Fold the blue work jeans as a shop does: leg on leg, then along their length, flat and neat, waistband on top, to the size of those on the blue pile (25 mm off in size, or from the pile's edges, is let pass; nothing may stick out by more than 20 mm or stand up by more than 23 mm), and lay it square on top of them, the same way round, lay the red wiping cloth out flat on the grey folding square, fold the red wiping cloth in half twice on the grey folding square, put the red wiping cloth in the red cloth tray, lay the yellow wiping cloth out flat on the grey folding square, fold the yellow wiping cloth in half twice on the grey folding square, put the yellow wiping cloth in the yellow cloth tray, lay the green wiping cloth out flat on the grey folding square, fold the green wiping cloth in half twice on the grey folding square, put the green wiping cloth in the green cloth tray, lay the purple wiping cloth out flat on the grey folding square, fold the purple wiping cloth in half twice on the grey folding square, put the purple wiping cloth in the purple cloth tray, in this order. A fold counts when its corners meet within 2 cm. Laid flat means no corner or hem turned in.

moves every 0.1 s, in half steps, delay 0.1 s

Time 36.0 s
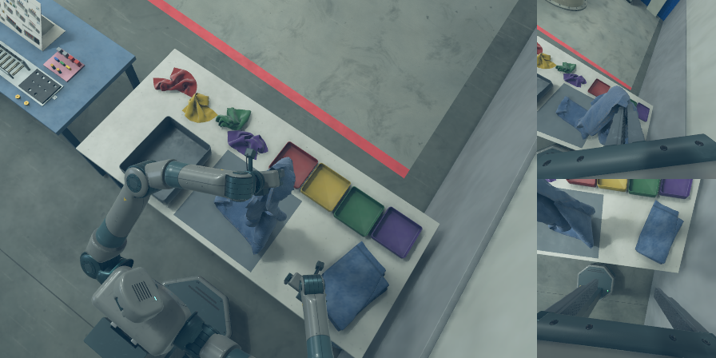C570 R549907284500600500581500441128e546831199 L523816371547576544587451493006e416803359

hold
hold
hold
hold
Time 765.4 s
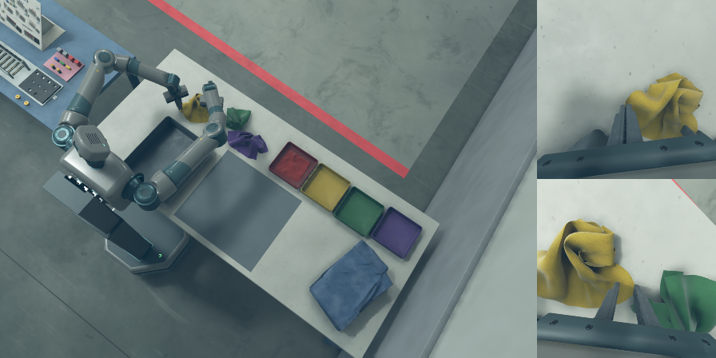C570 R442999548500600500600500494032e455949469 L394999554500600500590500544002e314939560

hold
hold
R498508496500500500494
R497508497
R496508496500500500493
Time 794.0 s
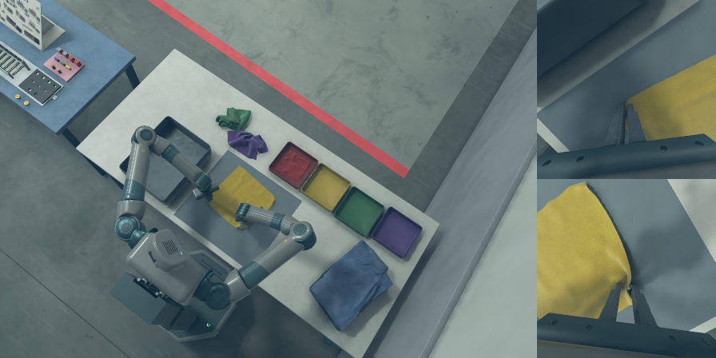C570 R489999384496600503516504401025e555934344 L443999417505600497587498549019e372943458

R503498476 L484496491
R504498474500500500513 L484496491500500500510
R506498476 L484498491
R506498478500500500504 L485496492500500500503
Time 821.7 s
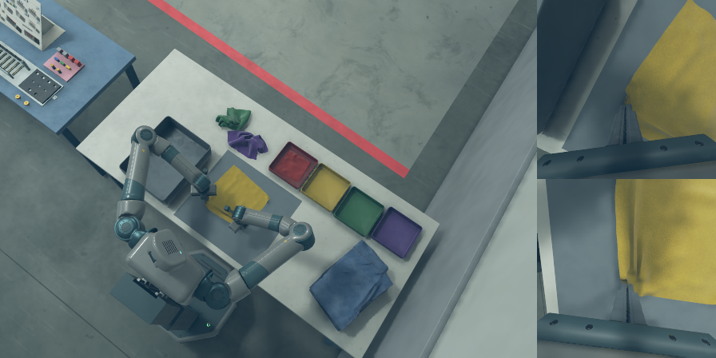C570 R487999379500600500567500574003e555940345 L439999417500600499600500504002e373942458

R498464493 L494468492
R498462493 L492464490
R497468492 L495468490
R500478494 L497478494
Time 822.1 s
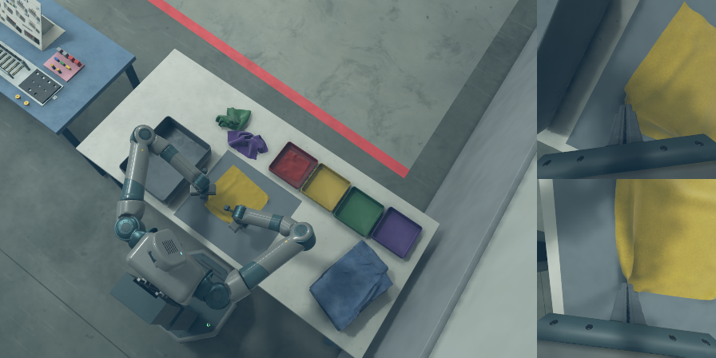C570 R487999379500600500567500574002e555936344 L438999417500600500600500504002e372940458

R500488497 L498488496
hold
hold
hold
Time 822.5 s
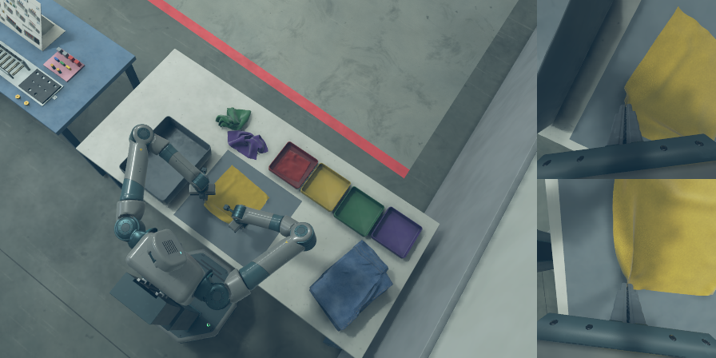C570 R487999378500600500567500574002e555935343 L438999416500600499600500504002e371938458

R500490500 L501488501
R504480504 L506478508e501480499
R510466509 L513462515
R513456515 L518450522
R517450520 L525440526
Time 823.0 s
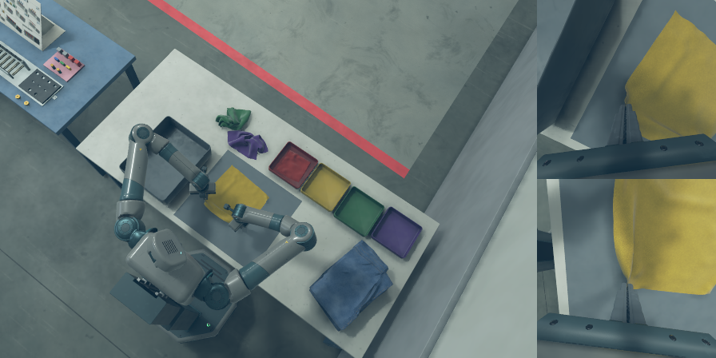C570 R488999379500600500567500574002e556933343 L439999417500600499600500504002e371936457

R518450525 L527438530
R521450530499500501500 L530440533499500501500
R524450533497500503500e502466489 L530444535
R527452536496500504500 L533448541496500504500
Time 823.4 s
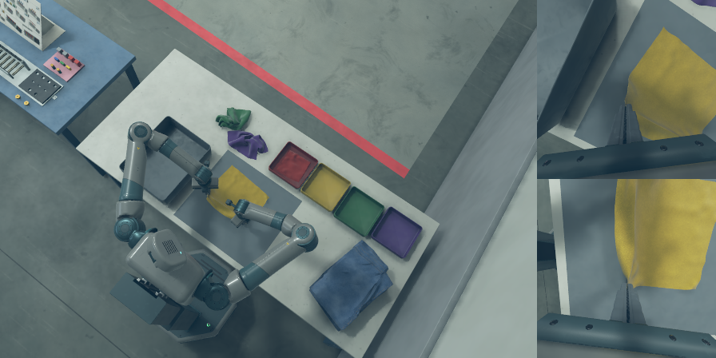C570 R491999383499600500567500574002e556928340 L443999422499600499600501504002e371930457

R530458538495500506500 L535454545495500506500
R533470541492500506500 L535466548493500507500
R534482542492500506500 L536476549492500506500
R536490544489500509500 L538486551490500508500
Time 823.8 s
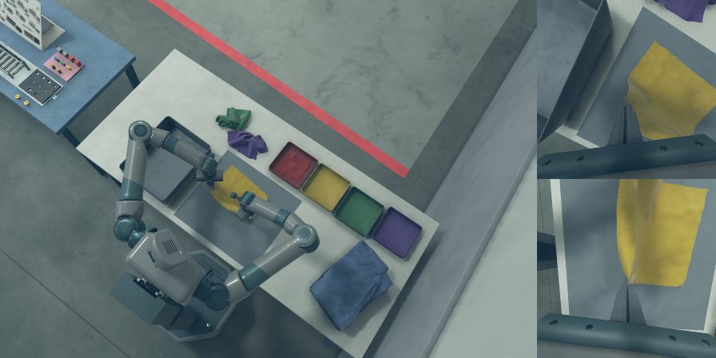C570 R495999389497600497567504574002e557924339 L448999429497600496600504504002e373926456

R535492545491500510500 L538494551489500509500
R532494540491500510500 L535496545489500509500e547508496
R525496531492500509500e495514512 L530496535492500509500
R516498518 L518496522
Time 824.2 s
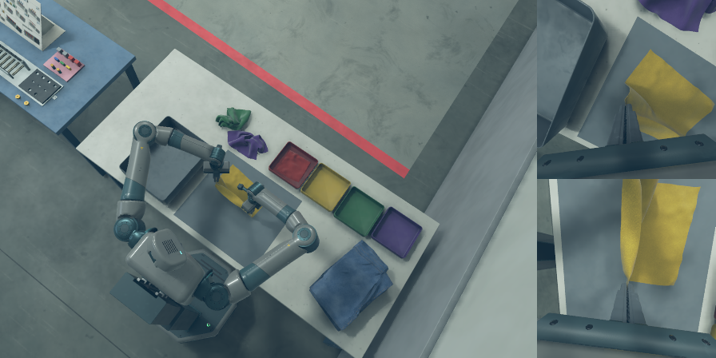C570 R501999396491599491567512573002e557926339 L454999437492599490600509504002e378927456

hold
R501498501 L500498503500500500500
hold
hold
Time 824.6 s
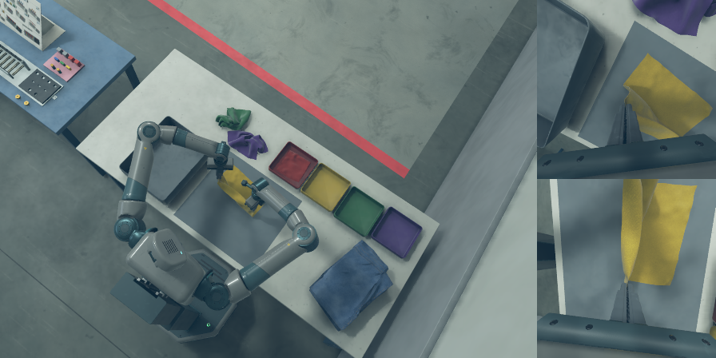C570 R503999398489599489566516573002e556927340 L456999440489599489599511504002e382926456

hold
L500500497
hold
hold
L500500497
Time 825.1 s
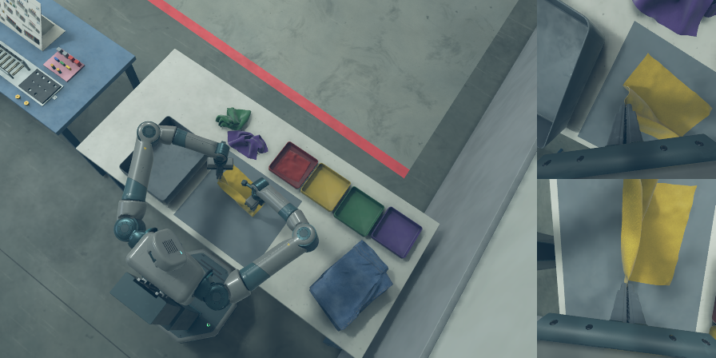C570 R503999398489599489566515573002e556927340 L456999440490599488599511504002e382926456

hold
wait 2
R503504506497500503500 L505504507497500503500
R508510512496500504500 L512510516496500504500
R514520523492500506500 L524520530493500507500
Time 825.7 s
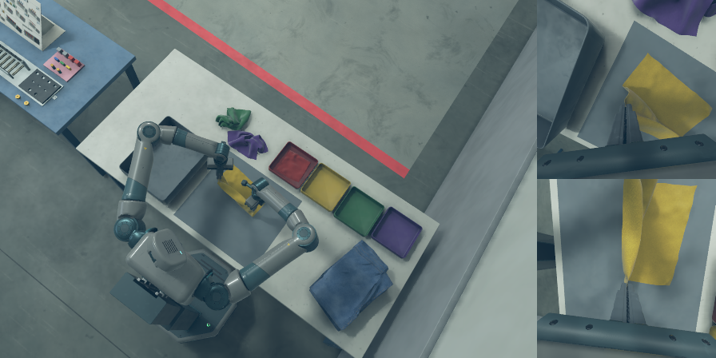C570 R503999399489599489566516573002e556927340 L457999440490599488599511504002e382927456

R520526532489500509500 L532530542491500510500
R523532537488500510500 L536536549489500512500
R526534537489502512500 L536538549489500512500
R526534534489500512500 L535536545489500512500
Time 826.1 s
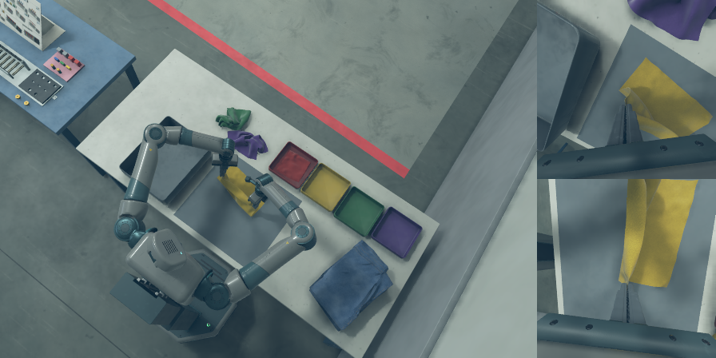C570 R506999403485597483566523572002e555932343 L461999446485597483599516503002e389932455

R524532530489500512500 L530536538489500512500
R523534529491500510500 L528536534491500510500
R521534527491500510500 L525538531491500510500
R518534525489500509500 L523538529491500510500
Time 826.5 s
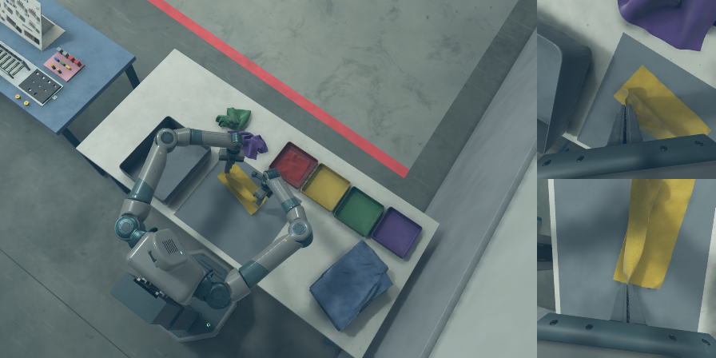C570 R510999408478595477564532570002e553939347 L466999453478595477597523502002e400939453

R515532522489500509500 L521538527491500510500
R515532519489500509500 L518538525491500510500
R514530518489500509500 L517538523491500510500
R511526515492500509500 L514532518492502509500
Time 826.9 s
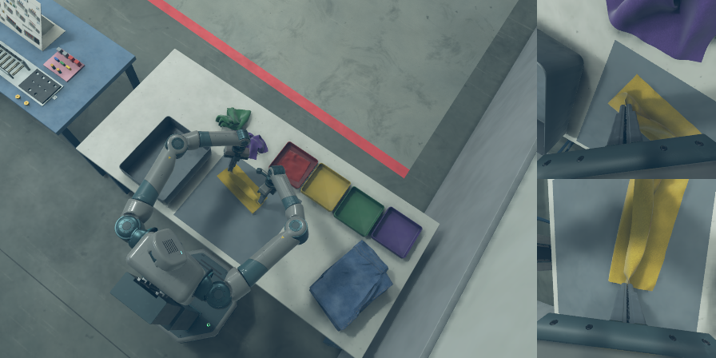C570 R513999412473592472562539568002e549946352 L470999458473592471596528501002e411947449

R508520510493500507500 L509522511493502507500
R504512504 L505512507
R501504501
L499500499
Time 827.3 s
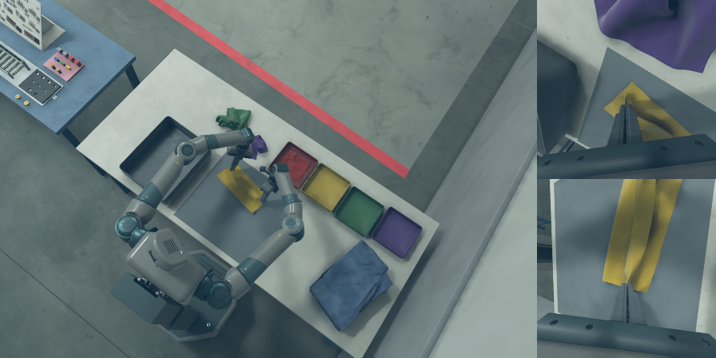C570 R515999415469589468560545566002e545951356 L472999460469589467595533499002e420953445

hold
hold
hold
hold
L497496497
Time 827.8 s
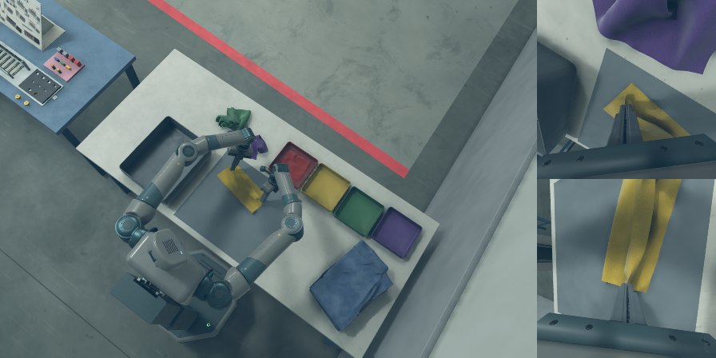C570 R515999415469589468560545566002e545952356 L472999460469589467594533499002e420954444

hold
hold
L497496497
hold
L497496497
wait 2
R492488490503500497500e503486500 L490488491503500497500
R488478484505500494500 L484478482507500495500
R477464471512500490500 L473460470512500490500e424442539
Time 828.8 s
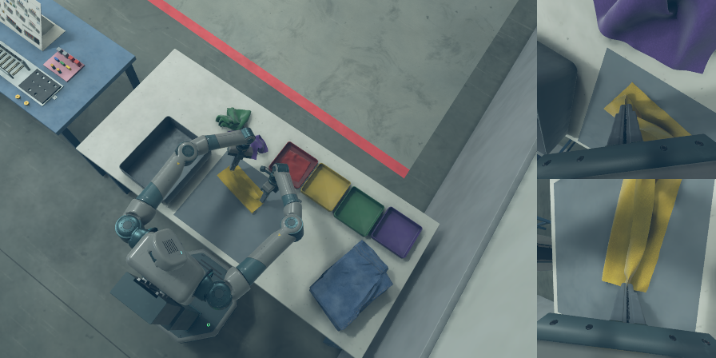C570 R515999415469589468560545566002e545951356 L472999460469589467595533499002e420953445

R469454463518500486500 L466448461516500485500
R464452456519500485500 L460442452519500482500
R462454452519500485500 L458444448519500482500
R462458452518500484500e525442463 L457450447516500482500
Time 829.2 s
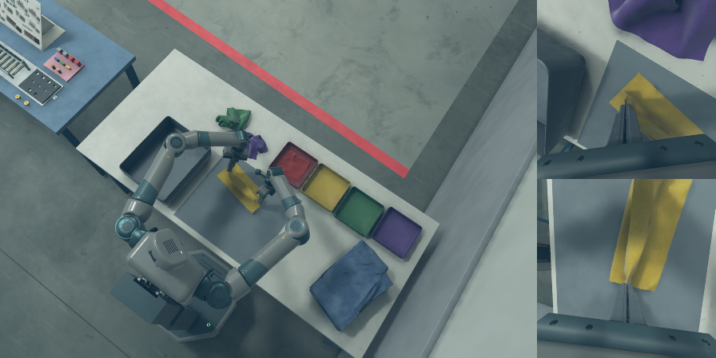C570 R511999410475594475563535569002e551943350 L468999456475594475596526501002e405942451

R461462451518500484500 L455454445516500482500
R458464451518500484500 L452460443515498484500
R454466450516500485500 L451464441515498484500e417458511
R454476447515500487500 L448474442513500485500
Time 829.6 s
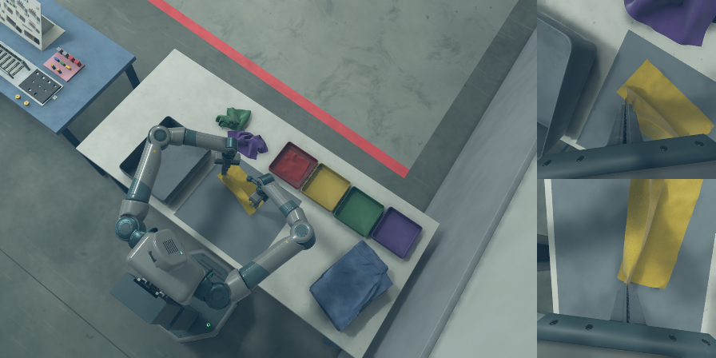C570 R505999403484598485566522572002e555933343 L461999448484598485599517503002e390933455

R452486446514500488500 L448486442513500485500
R449502443514500488500 L445504436512500487500
R446512440512500487500 L442516433512500487500e441496503
R446522437511500488500e488492513 L440526432511500488500
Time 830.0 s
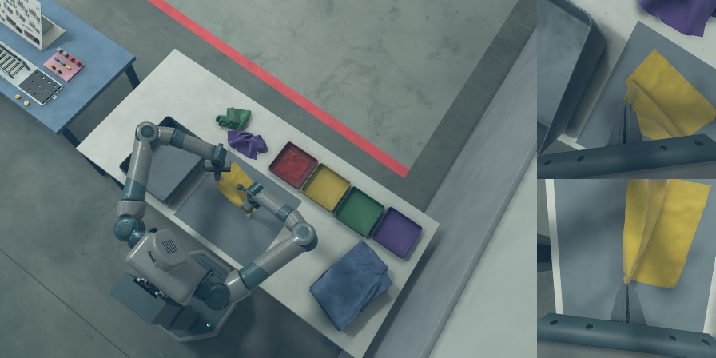C570 R498999395492599493567511574002e556927341 L453999439492599493600508504002e378929456

R450528439509500490500 L442530433509500490500
R458526448507500493500 L449530443505500491500
R468522460505500494500 L460524455504500493500
R479514475 L475516471
